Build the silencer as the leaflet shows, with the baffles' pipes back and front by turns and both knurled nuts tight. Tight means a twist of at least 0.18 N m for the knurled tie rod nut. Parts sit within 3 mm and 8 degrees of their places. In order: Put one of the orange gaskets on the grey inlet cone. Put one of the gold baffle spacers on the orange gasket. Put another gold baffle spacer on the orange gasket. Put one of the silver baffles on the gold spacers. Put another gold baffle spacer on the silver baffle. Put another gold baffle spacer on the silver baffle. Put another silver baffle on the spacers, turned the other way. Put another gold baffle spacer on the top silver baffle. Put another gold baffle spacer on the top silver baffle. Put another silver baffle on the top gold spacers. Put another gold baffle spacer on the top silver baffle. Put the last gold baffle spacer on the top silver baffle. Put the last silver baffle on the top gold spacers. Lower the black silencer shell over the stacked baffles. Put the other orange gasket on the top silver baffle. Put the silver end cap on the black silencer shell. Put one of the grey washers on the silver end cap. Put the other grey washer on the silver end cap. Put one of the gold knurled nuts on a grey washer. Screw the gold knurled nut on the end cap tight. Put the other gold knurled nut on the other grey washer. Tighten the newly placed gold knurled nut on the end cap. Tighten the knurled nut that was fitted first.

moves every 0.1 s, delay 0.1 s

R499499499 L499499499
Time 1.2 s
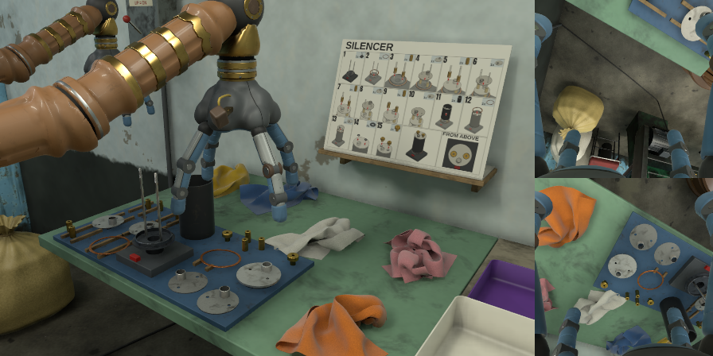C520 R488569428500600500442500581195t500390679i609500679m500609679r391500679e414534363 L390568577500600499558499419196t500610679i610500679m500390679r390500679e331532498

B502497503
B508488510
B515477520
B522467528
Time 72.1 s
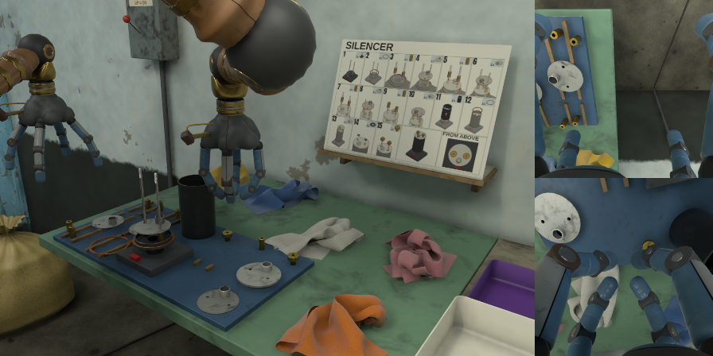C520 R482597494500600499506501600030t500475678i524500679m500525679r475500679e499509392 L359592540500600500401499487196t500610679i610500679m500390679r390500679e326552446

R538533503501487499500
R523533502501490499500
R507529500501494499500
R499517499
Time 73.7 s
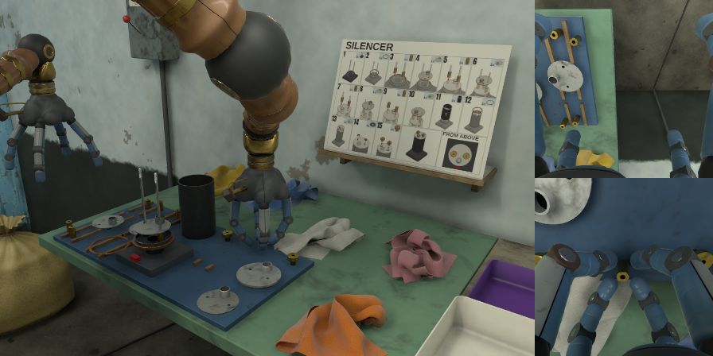C520 R495625495501600500487500599030t500475678i524500679m500525679r475500679e492513399 L359592540499600500401499487196t500610679i610500679m500390679r390500679e326552446

R499499499
hold
hold
hold
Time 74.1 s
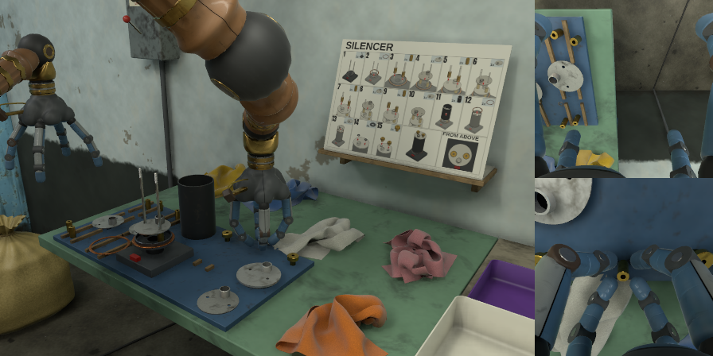C520 R495625495501600500487500599030t500475678i524500679m500525679r475500679e492513399 L360592540499600500401499487196t500610679i610500679m500390679r390500679e326552446

hold
Rt500502501i497500500m500496500r503500500
Rt500504501i495500500m500494500r505500500
Rt500505500i495500500r505500500
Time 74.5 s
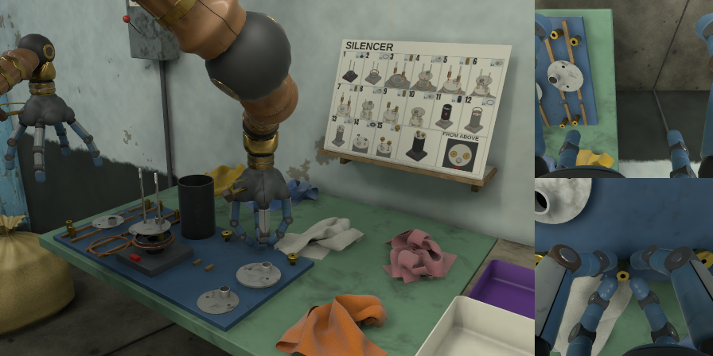C520 R495625495501600500487500599029t500476679i524500679m500524679r476500679e492513399 L360592540499600500401499487196t500610679i610500679m500390679r390500679e326552446

Rt500506500i494500500m500494500r505500500
Rt500506500i494500500m500494500r505500500
Rt500505500i494500500m500494500r505500500
Rt500506499i494500499m500493499r506500499
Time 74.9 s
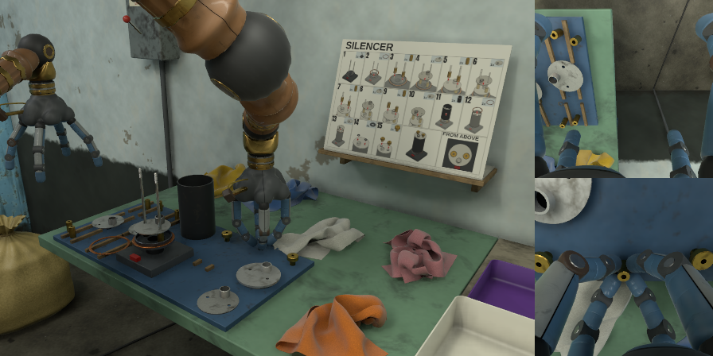C520 R495625495501600500487500599015t500482679i518500679m500517680r481500679e492513399 L360592540499600500401499487196t500610679i610500679m500390679r390500679e326552446

Rt500501499i498500499m500498498r506500499
Rt500504498i495500497m500494497r504500498
Rt500507496i491500495m500490494r508500495
R499497499i490500495
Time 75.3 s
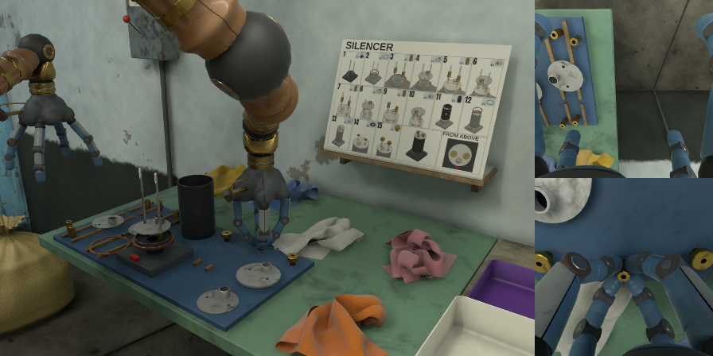C520 R495625495501600500487500599012t500484680i516500680m500515680r484500680e492513399 L359592540499600500401499487196t500610679i610500679m500390679r390500679e326552446

R498486498t500506497i492500496m500491495r506500496
R495473496m500492496
R483465494m500491496e512491490
R472462492i491499495m500490495r508500496e512492489
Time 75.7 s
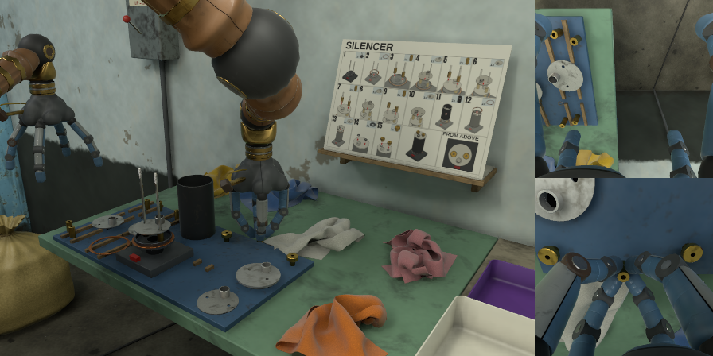C520 R494618494501600500487500599010t500485679i515500679m500515680r484500679e495512396 L360592540500600500401499487196t500610679i610500679m500390679r390500679e326552446

R465461490t500507496m500489494e509495490
R462463489i490499495r509500495e506497492
R463464490e504496496
R463464491e503496500
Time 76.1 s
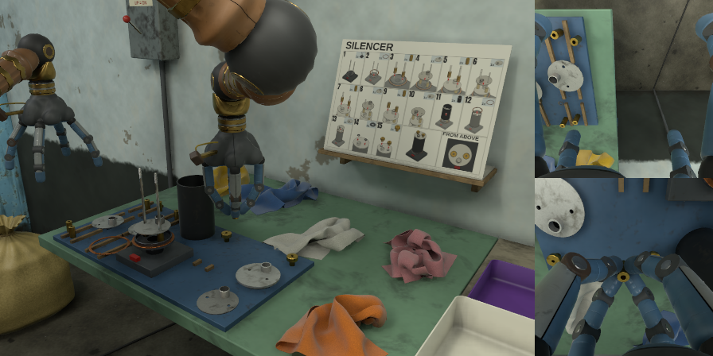C520 R481603491501600501487499599010t500485679i515500679m500514679r484500679e499510390 L360592539500600500401499487196t500610679i610500679m500390679r390500679e326552446

R463464492e502496503
R463464492e501496506
R463463492e501496508
R462462491e500496510
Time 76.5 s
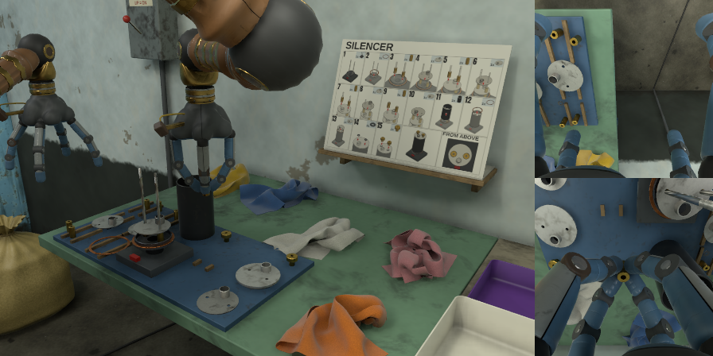C520 R463586486501600501487499599010t500485679i514500679m500514679r485499678e501508389 L360592540499600500401499487196t500610679i610500679m500390679r390500679e326552446

R461462490e499496512
R462463490e498496513
R463470490e496498514
R466480491
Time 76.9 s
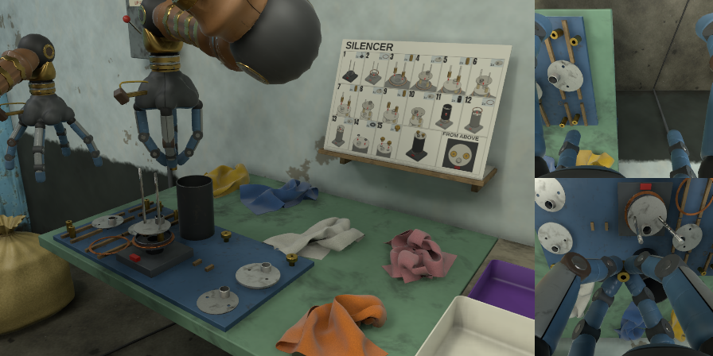C520 R447570482501600501487499599010t500485679i515500679m500514679r485499678e501507392 L359592540499600500401499487196t500610679i610500679m500390679r390500679e326552446

R478499494
R491514497
R498513498
hold
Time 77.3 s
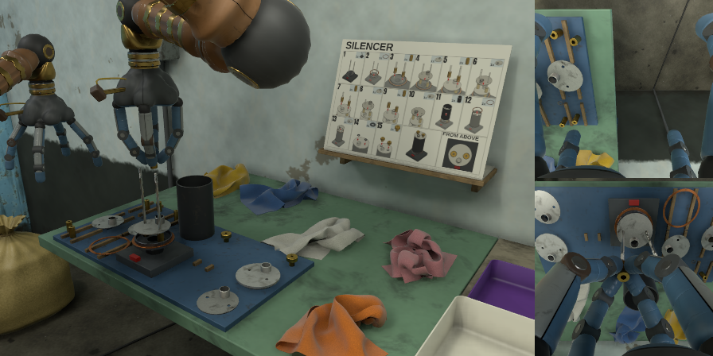C520 R440570480501600500487500599010t500485679i515500679m500514679r485499678e498508395 L359592540500600500401499487196t500610679i610500679m500390679r390500679e326552446

hold
hold
R501500499
R502501499
R501503499
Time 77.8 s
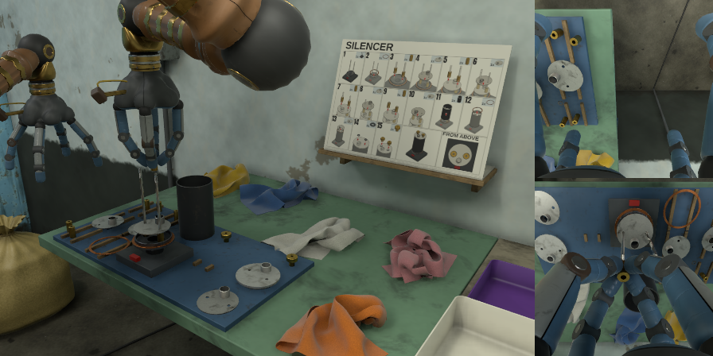C520 R440571480501600500487500599010t500485679i515500679m500514679r485499678e498509394 L359592540500600500401499487196t500610679i610500679m500390679r390500679e326552446

R500505499
R500505499
R500504499
R499502499
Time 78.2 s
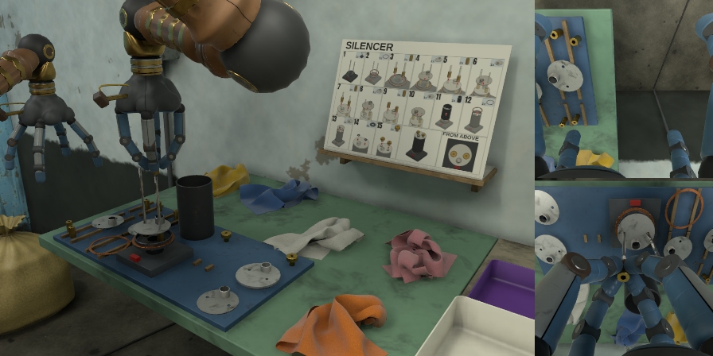C520 R440573480501600500487500599010t500485679i515500679m500514679r485499678e498510394 L359592540500600500401499487196t500610679i610500679m500390679r390500679e326552446

Ri492500496m501492496r507501497
hold
Ri491500495m501491495
hold
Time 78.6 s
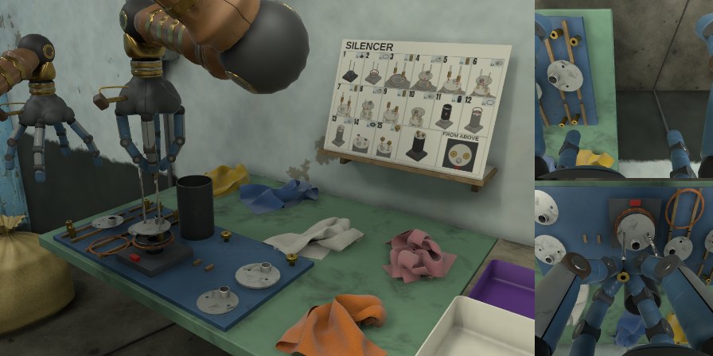C520 R440574480501600500487500599009t500485679i514500679m500514679r485500679e498510394 L359592540500600500401499487196t500610679i610500679m500390679r390500679e326552446

Rm500490494r509500495
hold
hold
R500511499t500508496i489500494m500488493r511500494
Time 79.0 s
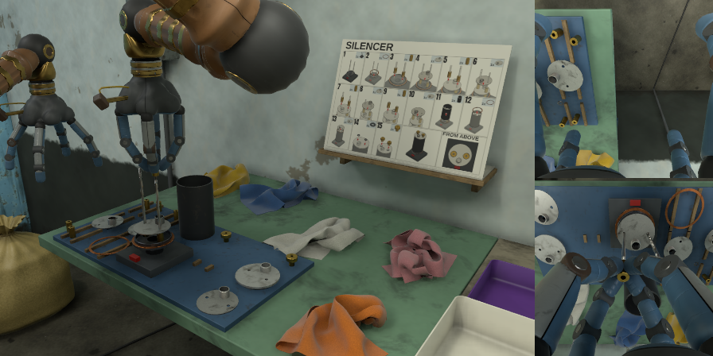C520 R440574480501600500487500599009t500486679i514500679m500514679r485500679e498510394 L359592540500600500401499487196t500610679i610500679m500390679r390500679e326552446

R499523499t500510495i486500492m500485492r514500492
R500534498e494509496
R501540499t500510494i486501491e493510496
R501542499m500486491r513500492e491512496
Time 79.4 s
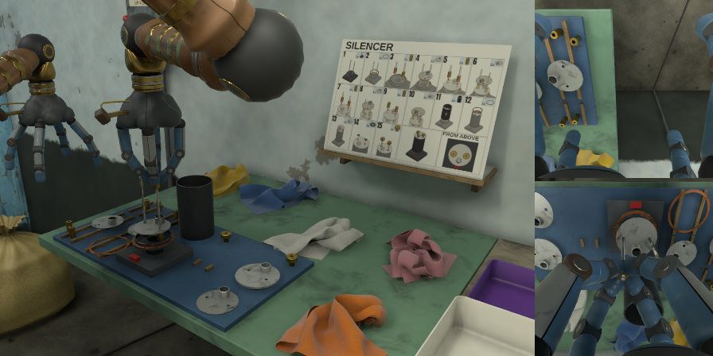C520 R440583480501600500487501599003t500488678i511500678m500510678r488500677e496513393 L359592540500600500401499487196t500610679i610500679m500390679r390500679e326552446

R500540499e490512496
R500532498e492509497
R500521498e495506498
R500510498
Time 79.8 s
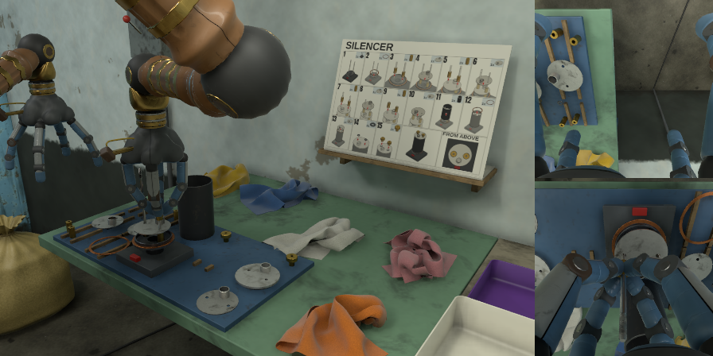C520 R440600480501600499487501599003t500488678i511500677m501510677r488500677e492517391 L359592540500600500401499487196t500610679i610500679m500390679r390500679e327552446

hold
Ri486500492
R500499499
hold
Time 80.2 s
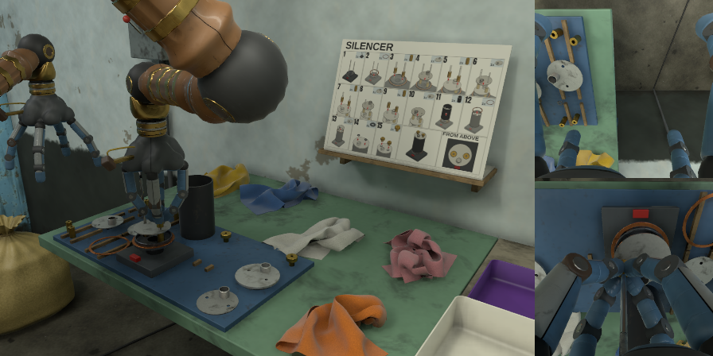C520 R440603480501600500487500599004t500488677i511500677m501511677r488500677e491518390 L359592540500600500401499487196t500610679i610500679m500390679r390500679e327552446

hold
hold
hold
hold
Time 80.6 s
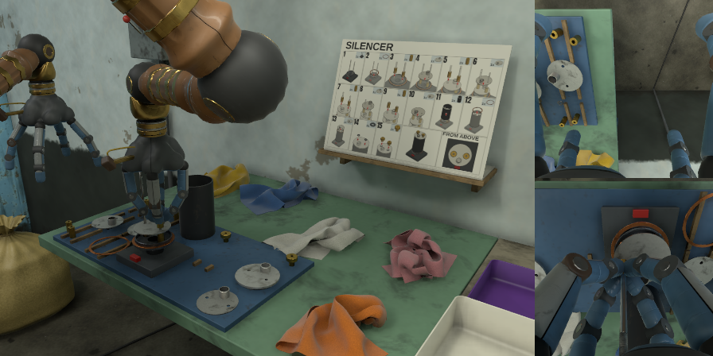C520 R440603480501600500487500599004t500488678i511500677m501511677r488500677e491518390 L359592540500600500401499487196t500610679i610500679m500390679r390500679e327552446

hold
hold
Rt500508496i489500493m500489494r510500494 Lt500498500i498500500m500502500r502500500
Rt500503499i495500498m500495498r504500498 Lt500492500i492500500m500508500r508500500
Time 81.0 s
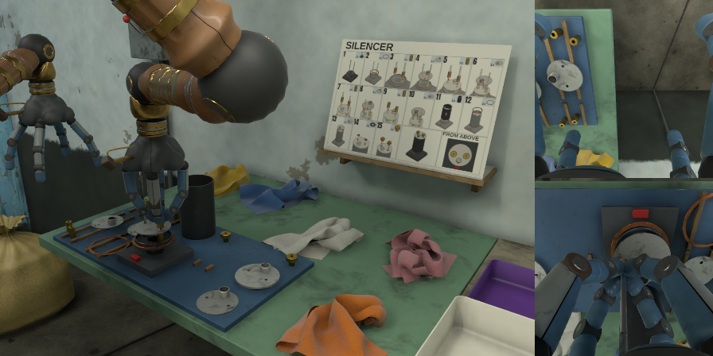C520 R440603480501600500487500599004t500487678i511500677m501511677r488500677e491518390 L359592540500600500401499487196t500610679i610500679m500390679r390500679e327552446

Rt500499500i501500500m500501500r499500500 Lt500488500i488500500m500512500r512500500
Ri501500500r499500500 Lt500489500i489500500m500511500r511500500
Rt500498499i502500499m500502499r498500499 Lt500492500i489500500m500511500r511500500
Rt500498499i502500499m500502499r498500499 Lt500495500i489500500m500511500r511500500
